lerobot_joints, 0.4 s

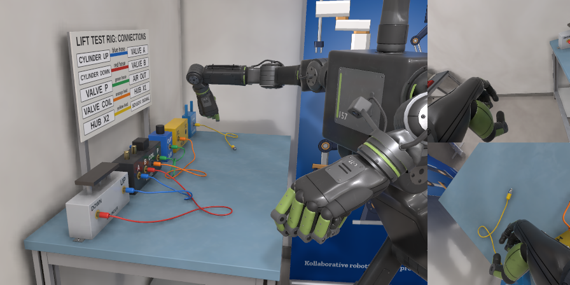R joints -2 83 6 60 53 -102 -104, 190 -789 136, -48 -77 -42, -7 51 -86, 11, tips 17 28 107, 17 66 108, 7 43 74, -10 40 66, -21 39 59. L joints 59 93 -55 124 76 -50 42, 436 343 201, 13 -21 -97, -99 0 -14, 12, tips 17 -28 106, 17 -66 108, 7 -44 74, -10 -40 66, -21 -39 60. Torso joints 450. Base. Camera 704 769 487, -29 -91 -29, -95 31 0
{"right_j1.pos": -1.6, "right_j2.pos": 82.7, "right_j3.pos": 5.5, "right_j4.pos": 60.4, "right_j5.pos": 52.6, "right_j6.pos": -101.9, "right_j7.pos": -103.7, "right_grip.pos": 12, "right_thumb_x.pos": 17.3, "right_thumb_y.pos": 28.3, "right_thumb_z.pos": 106.6, "right_index_x.pos": 17.3, "right_index_y.pos": 66.1, "right_index_z.pos": 108.0, "right_middle_x.pos": 6.5, "right_middle_y.pos": 43.4, "right_middle_z.pos": 74.0, "right_ring_x.pos": -9.9, "right_ring_y.pos": 40.2, "right_ring_z.pos": 66.2, "right_little_x.pos": -21.4, "right_little_y.pos": 39.3, "right_little_z.pos": 59.3, "left_j1.pos": 59.1, "left_j2.pos": 92.7, "left_j3.pos": -54.7, "left_j4.pos": 124.2, "left_j5.pos": 75.6, "left_j6.pos": -49.5, "left_j7.pos": 41.7, "left_grip.pos": 12, "left_thumb_x.pos": 16.9, "left_thumb_y.pos": -28.3, "left_thumb_z.pos": 106.4, "left_index_x.pos": 17.5, "left_index_y.pos": -65.9, "left_index_z.pos": 107.7, "left_middle_x.pos": 6.5, "left_middle_y.pos": -43.7, "left_middle_z.pos": 73.7, "left_ring_x.pos": -9.9, "left_ring_y.pos": -39.9, "left_ring_z.pos": 65.8, "left_little_x.pos": -21.4, "left_little_y.pos": -39.2, "left_little_z.pos": 59.5, "t1.pos": 449.9, "forward.pos": 0.0, "left.pos": 0.0, "turn_left.pos": 0.0}

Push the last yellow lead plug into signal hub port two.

{"right_j1.pos": -16.2, "right_j2.pos": 82.5, "right_j3.pos": 26.4, "right_j4.pos": 49.0, "right_j5.pos": 65.5, "right_j6.pos": -104.0, "right_j7.pos": -94.9, "right_grip.pos": 12, "right_thumb_x.pos": 17.4, "right_thumb_y.pos": 27.8, "right_thumb_z.pos": 106.5, "right_index_x.pos": 17.3, "right_index_y.pos": 66.4, "right_index_z.pos": 107.3, "right_middle_x.pos": 6.5, "right_middle_y.pos": 43.4, "right_middle_z.pos": 74.2, "right_ring_x.pos": -9.9, "right_ring_y.pos": 40.2, "right_ring_z.pos": 65.9, "right_little_x.pos": -21.2, "right_little_y.pos": 39.3, "right_little_z.pos": 59.2, "left_j1.pos": 59.1, "left_j2.pos": 92.7, "left_j3.pos": -54.6, "left_j4.pos": 124.2, "left_j5.pos": 75.7, "left_j6.pos": -49.7, "left_j7.pos": 41.7, "left_grip.pos": 12, "left_thumb_x.pos": 16.8, "left_thumb_y.pos": -27.5, "left_thumb_z.pos": 106.2, "left_index_x.pos": 17.0, "left_index_y.pos": -66.1, "left_index_z.pos": 107.7, "left_middle_x.pos": 6.5, "left_middle_y.pos": -44.1, "left_middle_z.pos": 72.9, "left_ring_x.pos": -10.0, "left_ring_y.pos": -39.9, "left_ring_z.pos": 65.8, "left_little_x.pos": -20.8, "left_little_y.pos": -39.3, "left_little_z.pos": 59.1, "t1.pos": 449.1, "forward.pos": 0.0, "left.pos": 0.1, "turn_left.pos": 0.0}
